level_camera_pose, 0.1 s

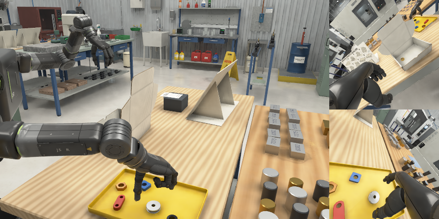R -26 467 587, 0 100 0, 85 0 53, 86, tips 15 -2 125, 23 98 126, 6 100 126, -10 40 66, -21 39 59. L -319 255 1307, 0 100 0, -92 0 40, 50, tips 14 -14 124, 21 -79 125, 4 -79 125, -12 -80 121, -27 -82 109. Base. Camera 538, 0 36 93, 100 -1 0
R493617397500600500585500553086t500500500i500500500m500500500r500500500l500500500 L420564577500600500408500540050t500500500i500500500m500500500r500500500l500500500 B500500500

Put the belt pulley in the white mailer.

R494623397500600500585500553069t500509500i500490500m500489500l501501500
